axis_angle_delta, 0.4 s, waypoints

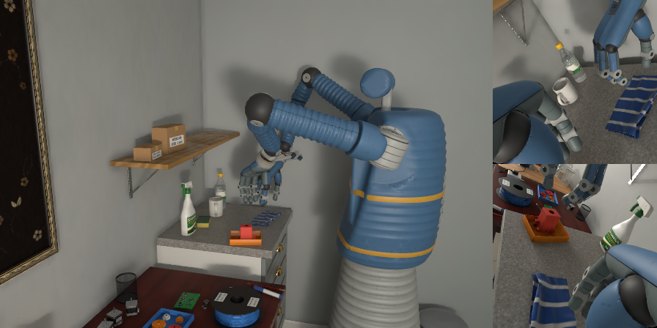R 579 -386 978, 0 0 -100, 56 83 0, 60, tips 26 32 198, 37 118 200, 7 118 199, -22 119 194. L 570 -79 1066, 0 0 -100, -77 64 0, 41, tips 27 -41 198, 37 -108 199, 7 -108 199, -22 -109 194. Camera 128 1709 1637, 26 -94 -21, -96 -27 0

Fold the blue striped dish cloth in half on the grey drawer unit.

right position: 1.4 3.9 -4.6; rotation: 0.00 0.00 1.00 29.5; gripper: 6.1; thumb: 0.0 0.0 0.0; index: 0.0 0.0 0.0; middle: 0.0 0.0 0.0; ring: 0.0 0.0 0.0
left position: -0.1 0.0 0.0; rotation: 0.84 0.27 0.48 0.2; gripper: 4.1; thumb: 0.0 -0.1 0.0; ring: 0.0 0.0 0.0
